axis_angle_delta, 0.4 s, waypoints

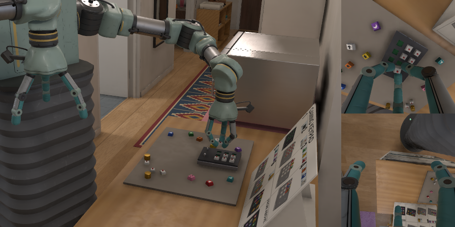R 353 -144 320, 0 0 -100, 0 100 0, 142, tips 0 -82 147, 71 41 147, -71 41 147. L 462 417 76, 0 0 -100, 99 -11 0, 15, tips 0 16 146, 14 -8 146, -13 -8 146. Base. Camera 1136 -648 690, -59 71 -38, 76 65 4

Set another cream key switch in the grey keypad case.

left position: 0.0 -0.9 -1.6; rotation: -0.02 0.00 -1.00 14.5; gripper: 0.0; thumb: 0.0 -0.3 -0.2; index: -0.3 0.3 -0.2; middle: 0.3 0.2 -0.2
base: 0.0 0.0 0.0
